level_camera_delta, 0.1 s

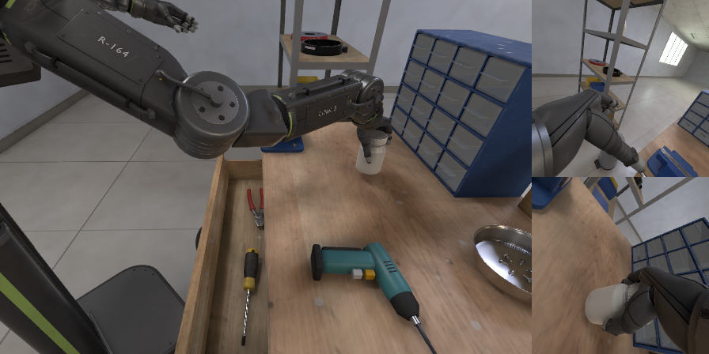R 261 332 554, 31 94 -16, 46 0 89, 52, tips 13 8 105, 18 72 105, 3 72 105, -11 67 102, -23 68 92. L -224 106 861, 81 55 -21, -27 4 -96, 81, tips 13 10 103, 18 -89 104, 3 -89 105, -11 -90 102, -24 -88 86. Camera 1286, 1 59 80, 100 -1 0

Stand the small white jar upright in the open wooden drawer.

R451485489500489500485t501521497i499485499m500493499r500498500l500500500 L500500500500500500500
